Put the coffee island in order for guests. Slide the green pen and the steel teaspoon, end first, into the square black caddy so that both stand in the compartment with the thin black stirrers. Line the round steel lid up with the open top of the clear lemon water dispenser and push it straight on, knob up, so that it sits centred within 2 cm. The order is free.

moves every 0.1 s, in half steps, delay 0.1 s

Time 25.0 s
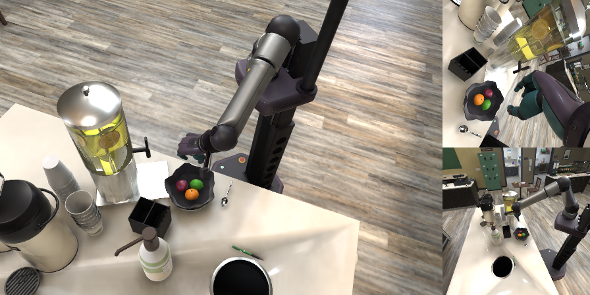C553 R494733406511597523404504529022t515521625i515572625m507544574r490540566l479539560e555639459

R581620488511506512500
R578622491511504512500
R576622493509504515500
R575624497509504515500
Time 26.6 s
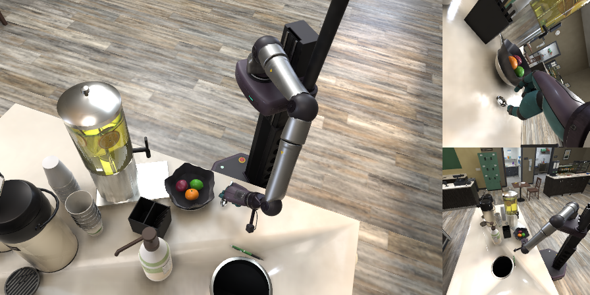C553 R529800406487592537409474532022t515521625i515572625m507544574r490540566l479539560e580692435

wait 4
R498498502
hold
R498500502
hold
hold
R499506504
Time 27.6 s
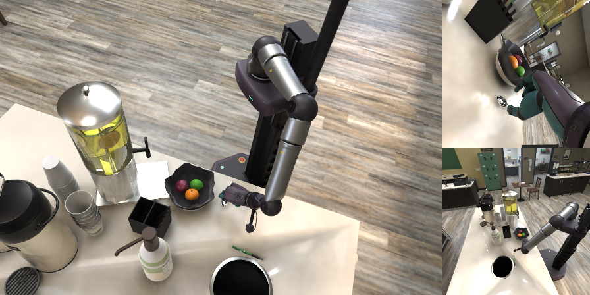C553 R529801406487592537409474532022t515521625i515572625m507544574r490540566l479539560e580692435

R498514509
R495532517
R494544522
R495552524
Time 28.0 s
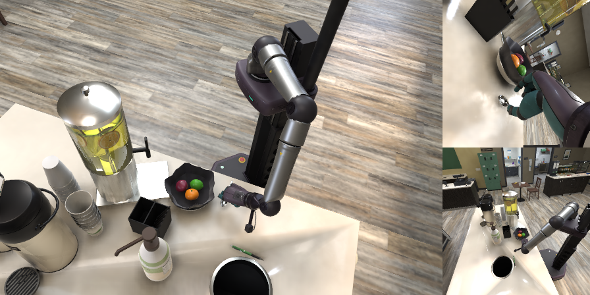C553 R528804407487592537409474532022t515521625i515572625m507544574r490540566l479539560e580693435

R495550524
R496542519
R497532515
R498520511
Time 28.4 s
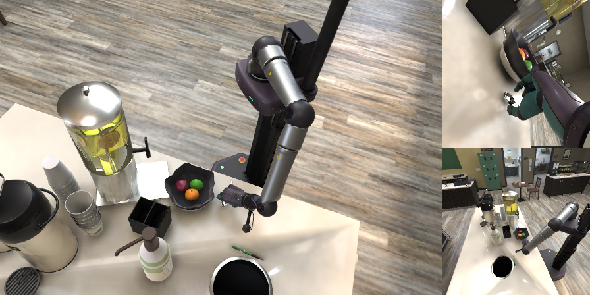C553 R527811410487592537409474532022t515521625i515572625m507544574r490540566l479539560e579699435

R500512508
hold
R501502504
hold
Rt501499499
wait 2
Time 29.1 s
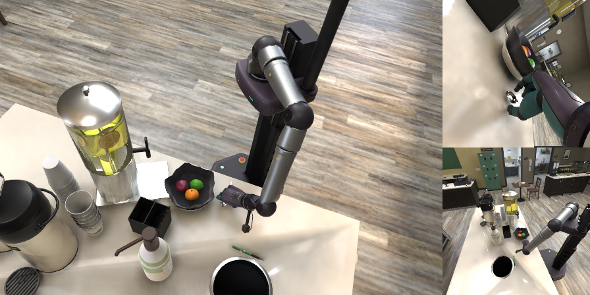C553 R527814411487592537409474532021t515522624i515572625m507544574r490540566l479539560e579701435

R506502501495500487500t501504500i500496500
R512504498491500473500t500503500
R516506497486500462500t500503501i499496500
R518506496486500460500t500502500i500496500
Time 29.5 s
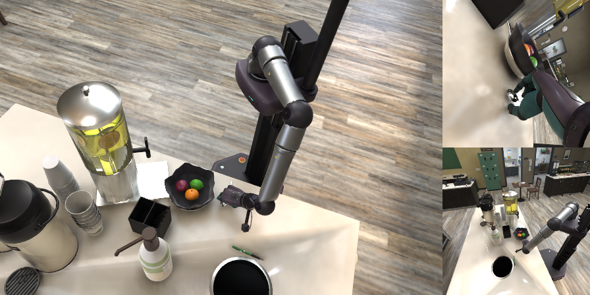C553 R528814411492593536408480533017t515524624i515570625m507544574r490540566l479539560e578699434

R514502497490500469500t500503500i500496500
Rt500503500i500495500
R504498501496500493500i500495500
Rt500503500i500495500
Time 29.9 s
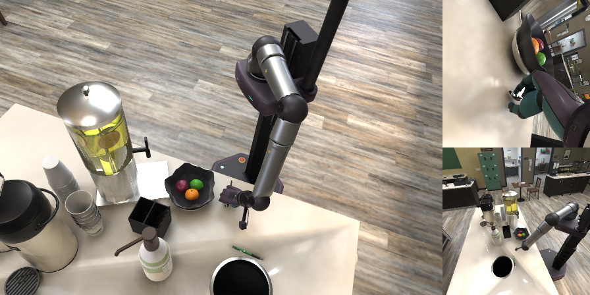C553 R531815410509595530406499533011t515528624i515565625m507544574r490540566l479539560e572692434

Rt500503500i500495500
Rt500503500i501495500
Rt500503500i501495500
Rt500504500i501494500
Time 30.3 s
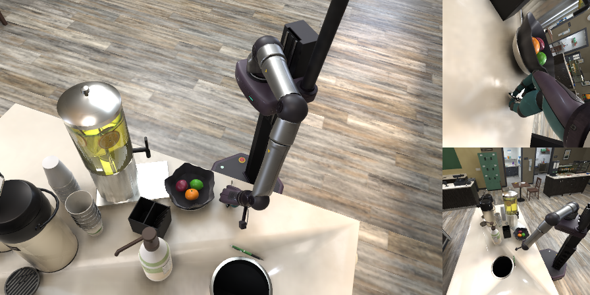C553 R531815410510595529406500533005t515532624i516559626m507544574r490540566l479539560e571691434

Ri500500499
Rt500504500i500501499
Rt500504500
Rt500504500
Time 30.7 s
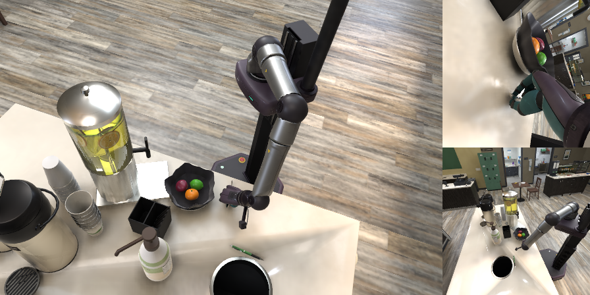C553 R531815410510595529406500533000t515536624i516557625m507544574r490540566l479539560e571691434

Rt500504500i500502500
Rt500504500
Rt500504500
Rt500502499i500499500
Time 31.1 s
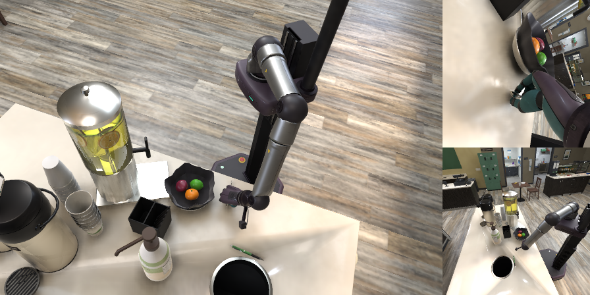C553 R531815410510595529406500533000t515540624i516559625m507544574r490540566l479539560e571691434

Rt501506497i501493498m500500498r500500498l500501498
R500496502t501510496i501488497m500500497r500500497l501500497
R500490502t501511496i501489496m500500497r500500497l501501497
R500474502m500500497r500500497l501501497
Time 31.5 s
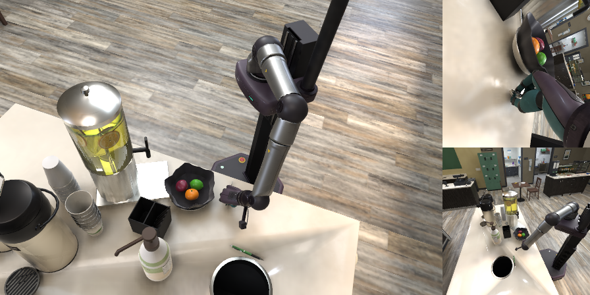C553 R531815410510595529406500533000t515543623i516556625m507544572r490540564l479539557e571691434

R500454502m500500497r500500497
R500426502m500500497r500500497l500500498
R501402504m500500497r500500497l500500498
R501386504e499406525
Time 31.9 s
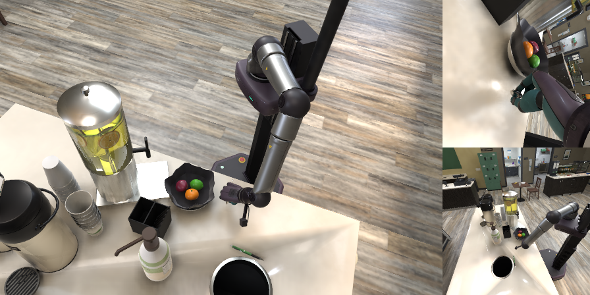C553 R531808410510595529406500533000t515543623i516556624m507544568r490540560l479540554e572686435

R501382504m500500497r500501497l500501498
R501400504
R501424504m500500497l500501498
R501456504m500501498r499501499
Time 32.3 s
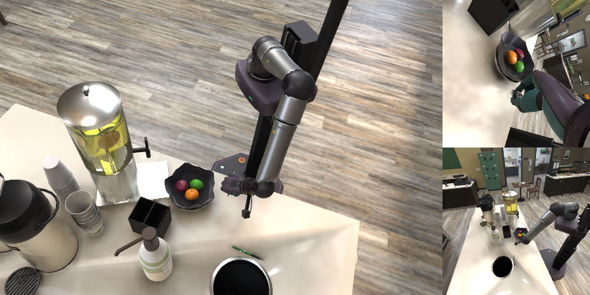C553 R531790410510595529406500533000t515543623i516556624m507544565r490541557l479541552e572671439

R502478502
hold
R500496502m500500499r500502499
hold
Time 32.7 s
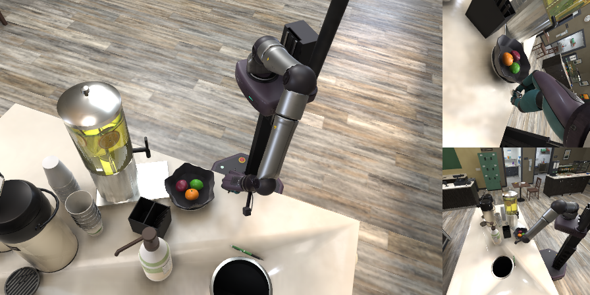C553 R531787410510595529406500533000t515543623i516556624m507545563r490542556l478541551e572667440

hold
R500494508497500496500
R501490514493500495500
R499482525484498489500
R497474535476498484500
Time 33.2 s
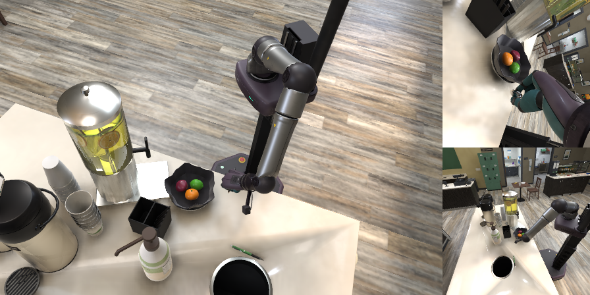C553 R531786411512596527406502533000t515543623i516556624m507545563r490543556l478541551e571666441

R495464546467498480500
R494458550463498479500
R492454551459498480500
R489452549455498480500
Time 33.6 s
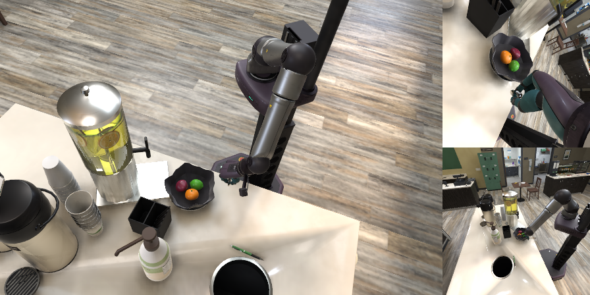C553 R530781416522597511406517530000t515543623i516556624m507545563r490543556l478541551e568653448

R484450544454498483500
R481450536452498485500
R473450528451498487500
R467450521451500489500
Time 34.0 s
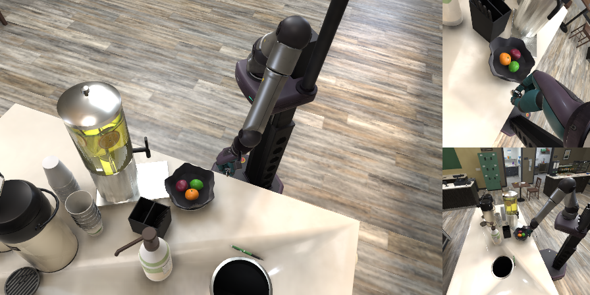C553 R528773421531594487408533523000t515543623i516556624m507545563r490543556l478541551e563639459

R460452512452500493500
R454454505451502498500
R446456496451504502500
R438458488450504504500
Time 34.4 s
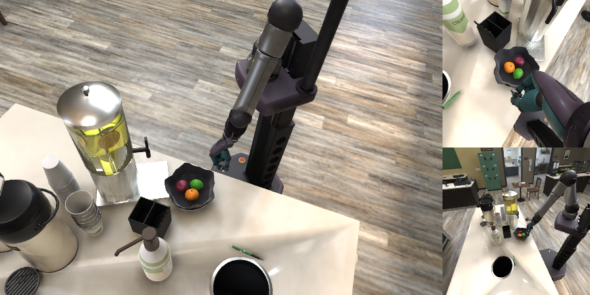C553 R522766422534586462410541513000t515543623i516556624m507545563r490543556l478541551e556631468

R429460480450506506500
R423462473451506510500e458508496
R416464466451508512500e464518481
R411468461452508514500e467528468
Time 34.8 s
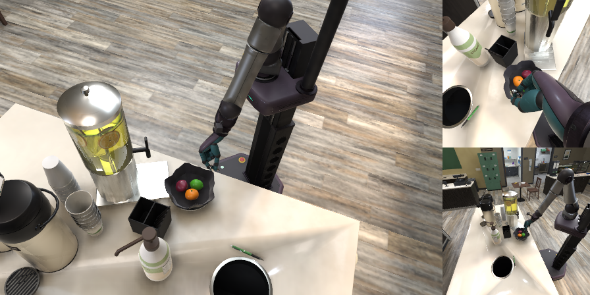C553 R510759417530574440408540504000t515543623i516556624m507545563r490543556l478541551e549630471

R405470456453510518500e465538458
R400472451455510519500e466548452
R396474447456512523500
R393476446458514525500
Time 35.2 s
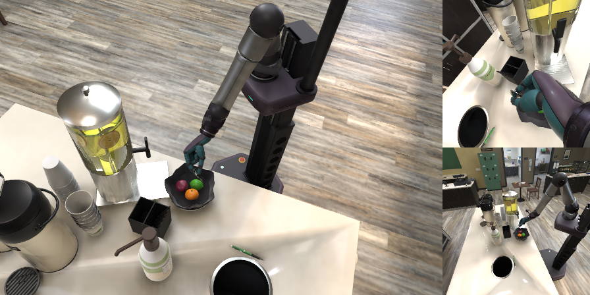C553 R495754409520559422405532500000t515543623i516556624m507545563r490543556l478541551e543635466

R393478444458516527500
R393480446460516526500
R400488449464516526500e470580443
R409498455468514525500e475582446
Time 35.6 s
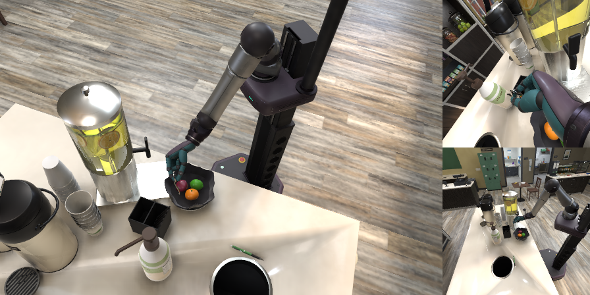C553 R477750399507542409402519502000t515543623i516556624m507545563r490543556l478541551e537645457

R432514465475512519500
R453524477482510514500
R473530489489506508500
R487526496
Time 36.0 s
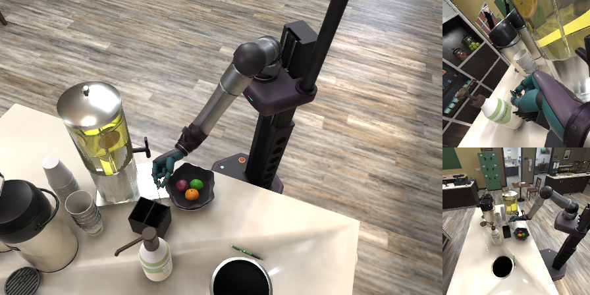C553 R466752393498531405401510505000t515543623i516556624m507545563r490543556l478541551e533657450

R496518501
hold
hold
hold
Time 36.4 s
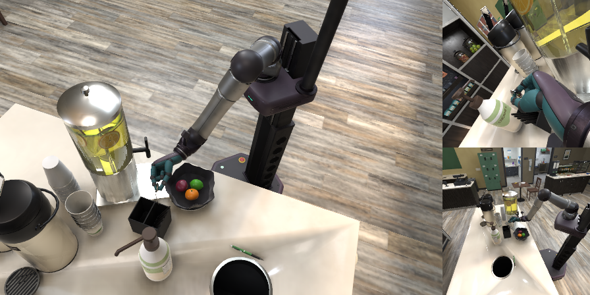C553 R465755392496529404401508506000t515543623i516556624m507545563r490543556l478541551e532662447

hold
R501506504
R501516504
R500534502
R500552500e490548480
R498566498e487562476
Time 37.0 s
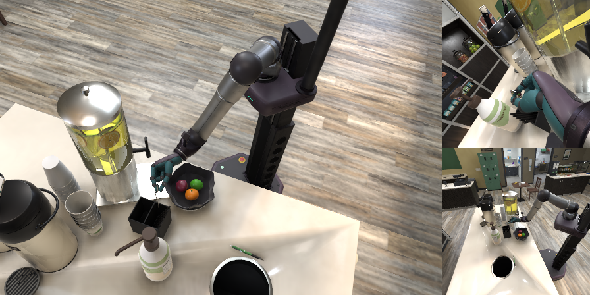C553 R465757392496529404401508506000t515543623i516556624m507545563r490543556l478541551e531664447

R493574497e485576475
R487578498
R483578497
R483574497
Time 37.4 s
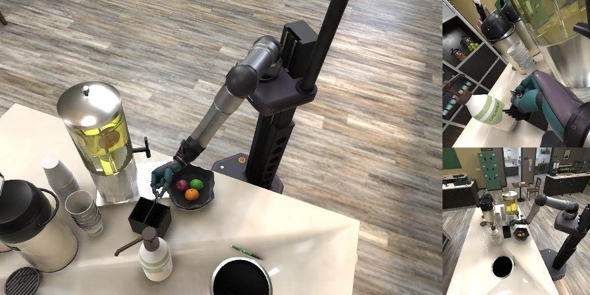C553 R464769391496529404401508506000t515543623i516556624m507545563r490543556l478541551e528674443

R484566499
R488554500
R492544502
R494532501
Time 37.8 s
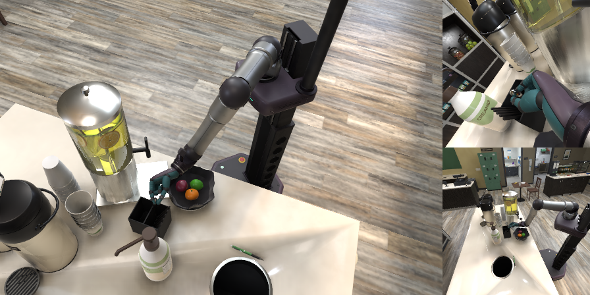C553 R461780390496529404400508506000t515543623i516556624m507545563r490543556l478541551e524685442

R496522503
R498516502
Re504508497
hold
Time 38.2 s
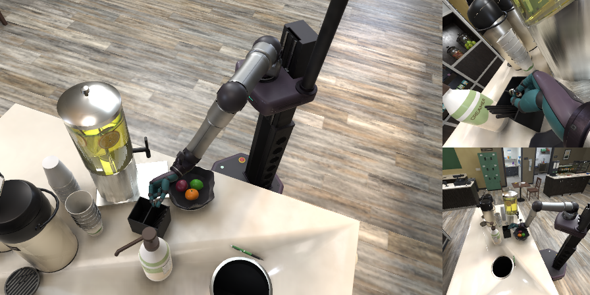C553 R460785390496529404401508506000t515542624i516555624m507545563r490543556l478541551e523689442

hold
hold
Rt501509497i501494498
Rt500503499i500498499
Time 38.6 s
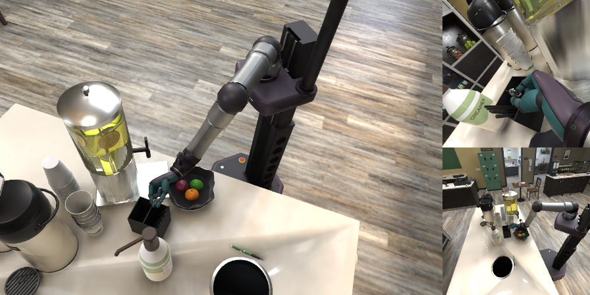C553 R460785390496529404401508506000t515542624i516555624m507545563r490543556l478541551e523690441

Rt500499500i500501500
R501498504t500497500i500503500
Rt500495500i499505500
Rt500488500i499510501m500499505r500498504l500500503
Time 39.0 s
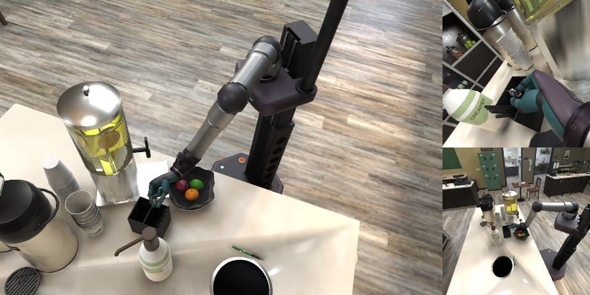C553 R460785390496529404401508506000t515540624i516557624m507545563r490543556l478541551e523690441

Ri499507501m500499504r500499503l500499503
Ri499503501m499499507r500498506l501498506
Rr500499504l500499503
Rm500501504r500500504l500500503
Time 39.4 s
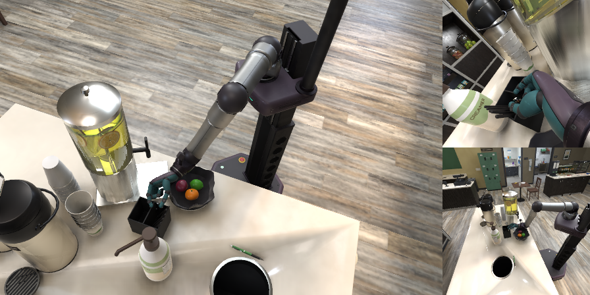C553 R460785390496529404401508506011t515529624i515566625m507544568r490541560l478540555e523690441

Rm500501503r500500502l500500502
Rm500500502r500500502
Rm500500502r500500502
R500486502m500500502r500500502l501500501
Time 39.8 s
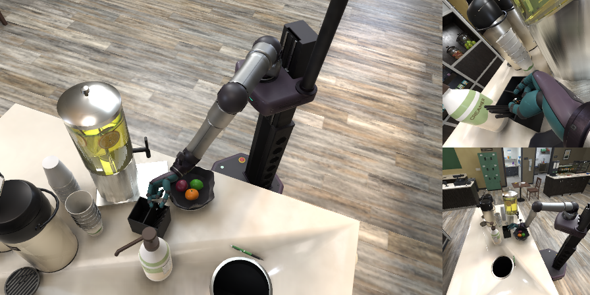C553 R460785390496529404401508506012t515528624i515566626m506544572r490541564l478540558e523690441

R500472502r500499501
R500444502
R503422504l500499501e518432507
R501404504e521418512
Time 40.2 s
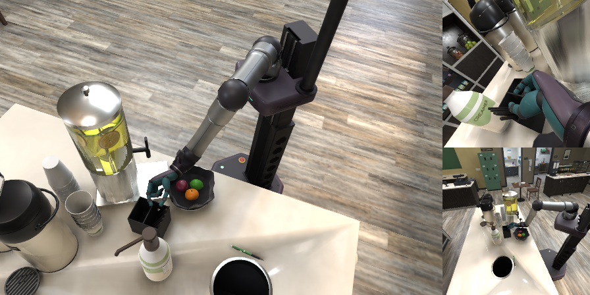C553 R460780390496529404401508506011t515528624i515566626m506544574r490540566l479540559e524687442

R501402504e524416516
R501416504
R503436504
R502460502
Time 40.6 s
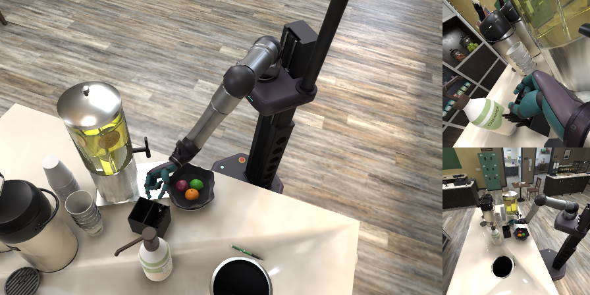C553 R460766390496529404401508507011t515528624i515566626m506544574r490540566l479539560e527674444

hold
hold
hold
hold
Ri500501500
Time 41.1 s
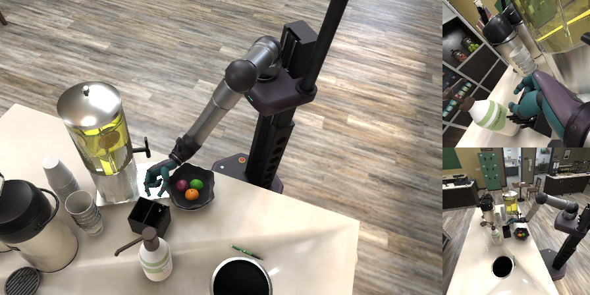C553 R460762390496529404401508506011t515528624i515566626m506544574r490540566l479539560e528670445

R501498504t500495501i500506501
Rt500483503i499519502
Rt500473502i499531500
Rt500467498i500531497
Rt500476496i501519496
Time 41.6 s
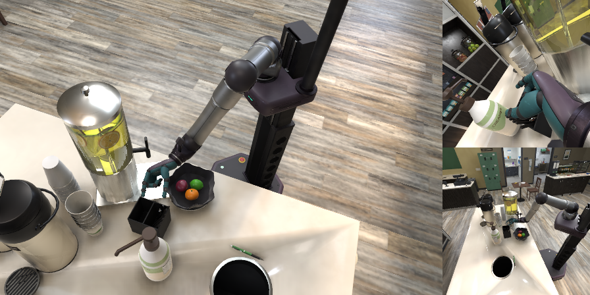C553 R460762390496529404401508506047t515506627i514593627m506544574r490540566l479539560e528670445

hold
hold
hold
hold
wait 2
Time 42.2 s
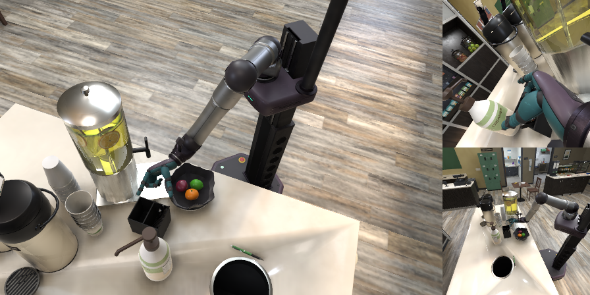C553 R460762390496529404401508506071t515488623i515603625m506544574r490540566l479539560e528670445

Rt500502501i500499501
R510500498502498502500t500515501i500488501
R519502494506494501500t500516500
R540506484515488501500t500513497i500488494
R558512474523482502500t500509492i500489487
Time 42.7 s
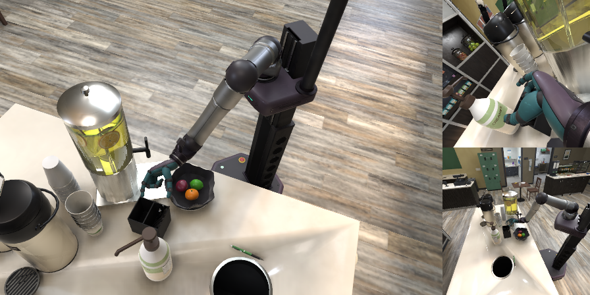C553 R461763390497530405400507505053t515501624i515593626m506544574r490540566l479539560e528669445

R580518463529474504500t501511485i501489483e547482491
R596522458534470505500t501510486i501490489e557482489
R606522458538468507500t501511491i501490495e565480489
R610524460538466509500t501510496i501490499
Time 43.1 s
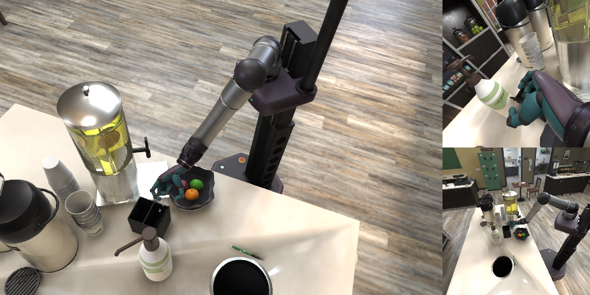C553 R474767384509545411400506492029t516516608i516576608m506544574r490540566l479539560e535667444

R611524463539466511500t501505499i501495500
R611526465539466513500t501505500i500498500
R610526468538466515500t500499500i501498499m500500499l500501499
R610526470538466517500t500499500i500497500m500500501l500501500e576492495
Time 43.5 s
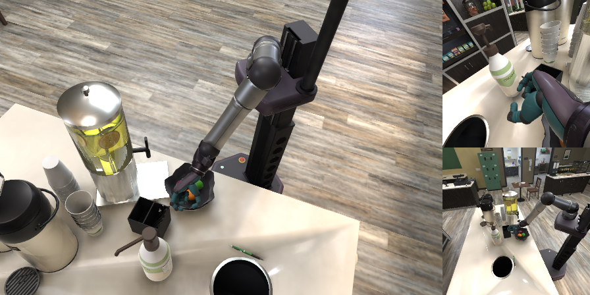C553 R492772378521564426403503475017t517525607i517569608m506544574r490540566l479539560e545663443

R609528472538466519500t500502500i500498500m500500501
R607528474536468519500
R605528475535468522500t500500499i500499500
R603530475535468522500t500502499i501496499m500500498r500500499l501500499
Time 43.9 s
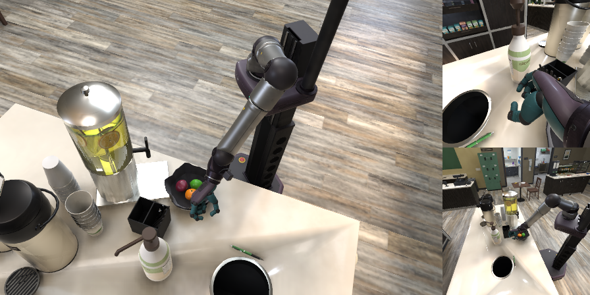C553 R507776374526578443408501460015t517526607i517566608m506544575r490540566l478540560e557662442

R601530474535468524500t500501500i500499500m500500499r500501500l501499500
R596532473533468524500t500504500i500497499m500500499r500500499l500500499
R595534473532468526500t500501500i499502500m500500501r500500501l500500501
R592534471532468528500
